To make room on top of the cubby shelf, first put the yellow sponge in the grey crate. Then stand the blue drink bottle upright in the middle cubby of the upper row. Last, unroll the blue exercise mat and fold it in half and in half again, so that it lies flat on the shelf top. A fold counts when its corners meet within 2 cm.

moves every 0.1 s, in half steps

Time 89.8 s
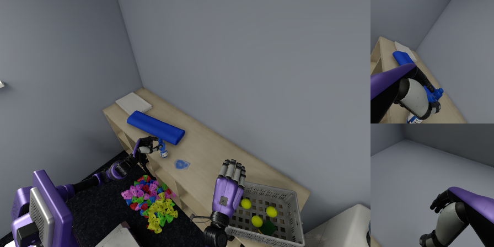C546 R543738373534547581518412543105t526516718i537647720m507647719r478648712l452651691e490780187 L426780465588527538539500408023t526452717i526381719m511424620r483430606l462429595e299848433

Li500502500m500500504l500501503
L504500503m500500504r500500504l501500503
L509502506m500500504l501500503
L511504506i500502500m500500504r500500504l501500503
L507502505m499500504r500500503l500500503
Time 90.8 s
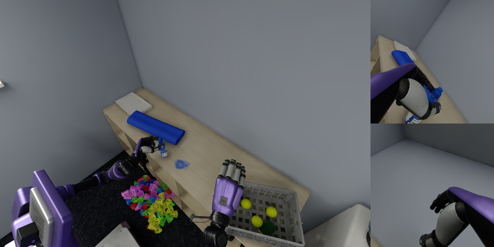C546 R543738373534547581518412543105t526516718i537647720m507647719r478648712l452651691e490780187 L428782467588527538539500408021t526451717i527384720m511425630r483430615l463432604e299849432

Li500505500m500499501
Lt500497500i500505500m499499500
Lt500497500i501505500m499499500
Lt500497500i501506500
Lt500497500i501501499
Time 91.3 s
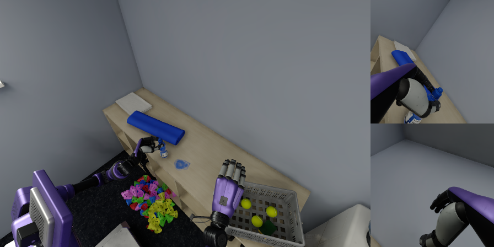C546 R543738373534547581518412543105t526516718i537647720m507647719r478648712l452651691e490780187 L428782467588527538539500408013t527446717i528390720m510424630r483430615l463432604e299849432

Lt500497500m499500501
Lt500496500
Li499498500
Lt499501500m500500499
Lt500494498i499506498m501500497r500500498l500500498
Lt501489497i500510497m501501494r500500495l501499495
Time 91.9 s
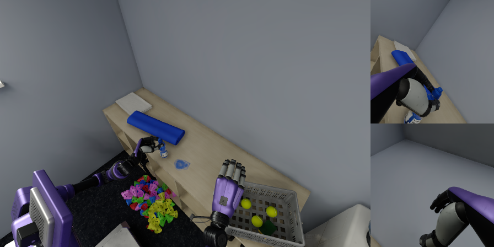C546 R543738373534547581518412543105t526516718i537647720m507647719r478648712l452651691e490780187 L428782467588527538539500408010t527443717i528390719m510423629r483430614l463432603e299849432

Lm501501494r500500495
Lm500500494r500500495l502499496
Li501509498m500500494r500499495l501499496
Lt501490497m500500495r500499495l501499496
Lt501489497i501510498m500500495r499499495l500499496
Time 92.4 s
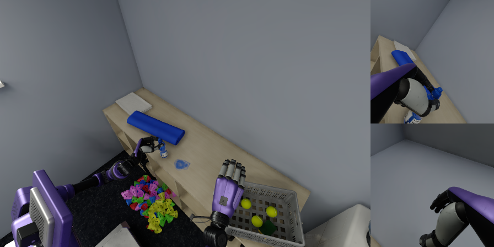C546 R543738373534547581518412543105t526516718i537647720m507647719r478648712l452651691e490780187 L428782467588527538539500408009t527442717i528391719m511423620r483429606l463430596e299849432

Lt501488497i501511497m500500495r499499495l500499496
Li501512497m500500495r499499495l500499496
Lt501487497m500500495r500499496l500499496
Lt501486496i502513496m500499495r500498497l500499497
L500498500t501485496i502514496l500498498
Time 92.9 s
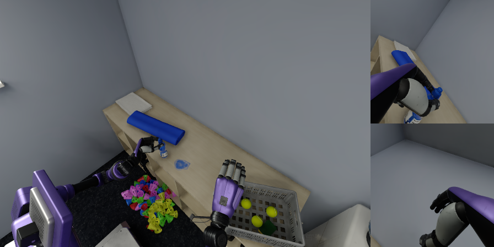C546 R543738373534547581518412543105t526516718i537647720m507647719r478648712l452651691e490780187 L428782467588527538539500408009t527442717i528391719m511423611r483428599l462428590e299849432

Lm500498498r499497498l500499499
Lt501484496i502515496
Lm500499499r499498499
Lt501483495i502516495
L498496498t501483495i502517495
L496490497t501482495
L495480495i502518495e503490507
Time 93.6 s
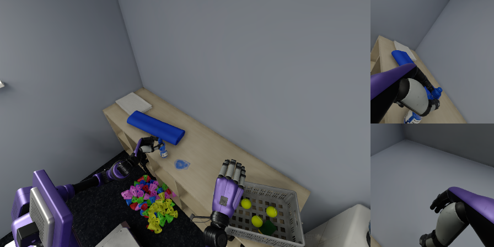C546 R543738373534547581519412543105t526516718i537647720m507647719r478648712l452651691e490780187 L428781467588528538539499408009t525441717i527391719m511421609r482425598l461427589e299848432

L492466490t502480494i503520494
L481458480502502500500t503478493i503522493
L471460469500506500500t505476492i504524492
L460470459500510500500e489502506
L452480447500512500500e476510508
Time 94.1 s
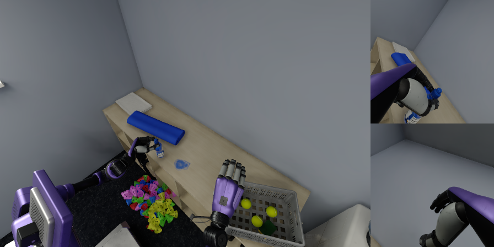C546 R543738373534547581518412543105t526516718i537647720m507647719r478648712l452651691e490780187 L423774461590528534536500407007t524440717i528392719m511421609r482425598l461427589e300846434

L443488440502514500500e467520502
L439496431502516500500e462528499
L439504431500516500500e458532497
L442512435500516500500e454534494
L451524441500516500500e447540491
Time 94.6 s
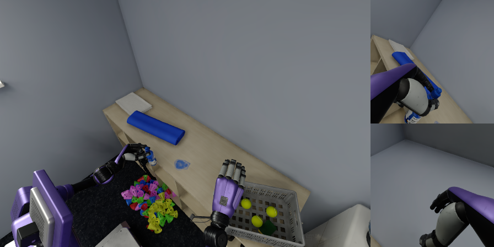C546 R543738373534547581519412543105t526516718i537647720m507647719r478648712l452651691e490780187 L406775441594527520521500402007t525439717i528392719m511421609r482425598l461427589e291852434

L461540453500512502500e439546487
L475562467500508502500e426554481
L486580477500506500500e411560475
L492596486e400564471
L497602491e396558468
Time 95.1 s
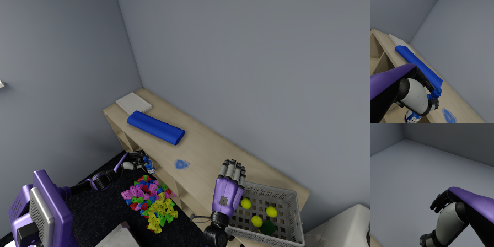C546 R543738373534547581519412543105t526516718i537647720m507647719r478648712l452651691e490780187 L401796434595527516516500401007t525439717i528392719m511421609r482425598l461427589e272865428

L499606494e398550466
L497606495t506477493e402542467
L497606495e410534468
L497606495e416528469
L497606495e424522469
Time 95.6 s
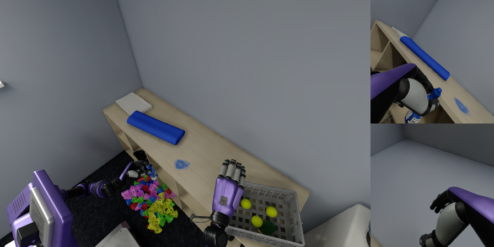C546 R543738373534547581519412543105t526516718i537647720m507647719r478648712l452651691e490780187 L401826433595527515516500401007t525440717i528392719m511421609r482425598l461427589e247876418

L497606495e432518470
L497606495e440514471
L499606494e450512473
L499604496e458512472
L498602498e468510476
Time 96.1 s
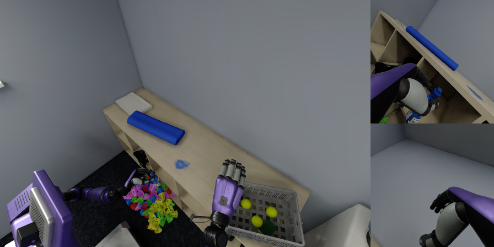C546 R543738373534547581519412543105t526516718i537647720m507647719r478648712l452651691e490780187 L402856432595527515516500401007t525440717i528392719m511421609r482425598l461427589e230881409

L505594505e483508481
L515578517500498502500e504508487
L529558529500496502500e527506497
L542538542497494504500e548504504
L552520552497494504500e565500511
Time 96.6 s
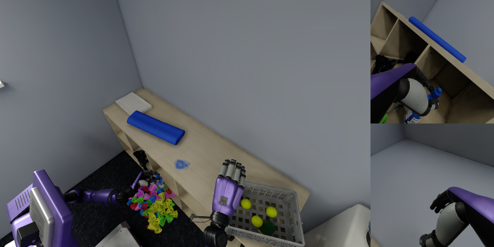C546 R543738373535547581518412543105t526517718i537647720m507647719r478648712l452651691e490780187 L409873438595526517518500402007t525440717i528392719m511421609r482425598l461427589e230883405

L561506559499494504500e576498517
L564502566499494504500e584496519
L565498568500492502500e586494519
L564498564500492502500e584490517
L561498559500494502500e581488512
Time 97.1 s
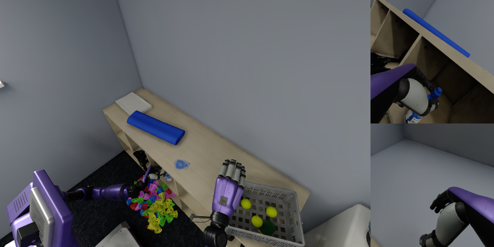C546 R543738373535547581518412543105t526516718i537647720m507647719r478648712l452651691e490780187 L428877458594527522523500403007t526440717i528392719m511421609r482425598l461427589e248882409

L550500553500494502500e571490510
L539504543500494502500e559492508
L527508531e546494502
L519508520e535494498
L508510512e525496498
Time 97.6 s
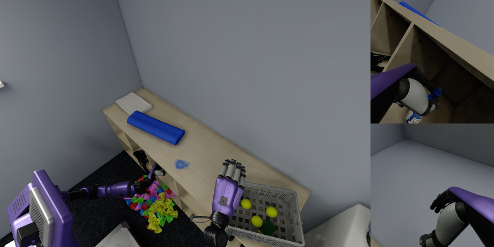C546 R543738373534547581518412543105t526516718i537647720m507647719r478648712l452651691e490780187 L437881467593527524525500403007t526440717i528392719m511421609r482425598l461427589e259880410

R496498497 L505510507e521498497
L502506502e518500499
L500502500e516500499
L500502500e514500498
Le514498498
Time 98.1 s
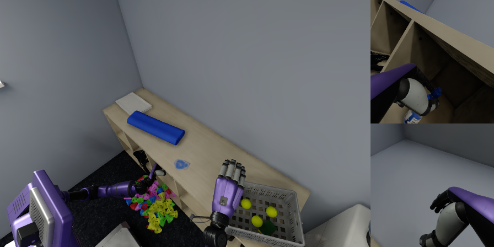C546 R543738373534547581518412543105t526517718i537647720m507647719r478648712l452651691e490780187 L438883468593527525525500403007t527440717i528392719m511421609r482425598l461427589e260880410

hold
L498502498
hold
L498504498t503488497i501512497
Lt499500500i500501500l500500501
Lt500502500i500499500l500500501
Lt500503500i500498500l501500500
Lt500503500i500497500l501500500
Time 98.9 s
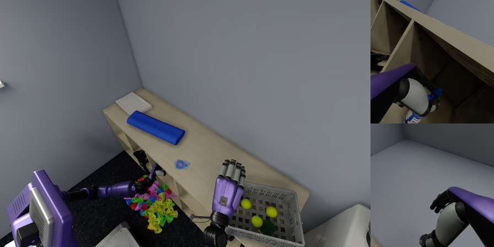C546 R543738373534547581519412543105t526516718i537647720m507647719r478648712l452651691e490780187 L438883468593527525526500403012t527443717i528388719m511421609r482425598l461427589e260880410

Lt499511500i499492500m500501503r500501503l501501502
Lt499519500i498482500m500501510r500500506l502505505
L500498500i498481499m499500512r500502506l501502505
Lm499500511r500503511l501502509
Li499501500m500501509r501503509l501501507
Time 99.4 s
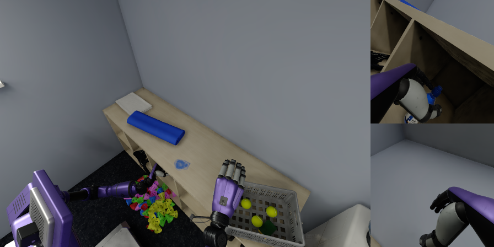C546 R543738373534547581518412543105t526516718i537647720m507647719r478648712l452651691e490780187 L438883468593527525526500403041t526462717i526367718m511422623r482429609l462431598e260881410

L494496497i500506501m500502507r501502508l500500505
R498498500502498500500 L490496496m500500503r500500504l501500503
R496496499502498498500 L481496495m500500503r499500503l501500503
R496498499503496496500 L469496493e481502503
R496496499505494497500 L454496486e467502502
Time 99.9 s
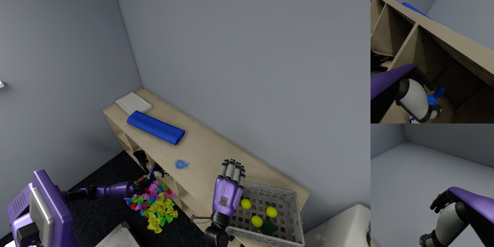C546 R542737373533545583516411542105t526516718i537647720m507647719r478648712l452651691e490780187 L432883467593528525526500403038t526462717i527373720m511424630r482429616l463431604e256881410

R496496499507494497500 L443494480e456504498
R494498501507494497500 L434490470500500498500e446506495
R493498503507494497500 L426488461e441506492
R493498503507492497500 L421484452e435506487
R493498503507492495500 L418482445e432504484
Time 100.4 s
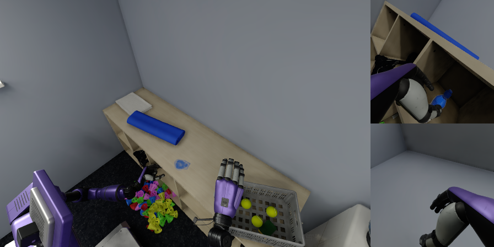C546 R541737375529539588510408538105t526516718i537647720m507647719r478648712l452651691e490781186 L412880456593528525526500403038t526462717i527373720m511424630r482429616l463431604e238882408

R496496501509492495500 L416480443e432502484
R495498503509492497500 L417478441e432500484
R495498503507494497500 L423470450502502500500e439494491
R494496501507494497500 L433456464504502503500e450486506
R494496501505494497500 L447436481503506507500e467476529
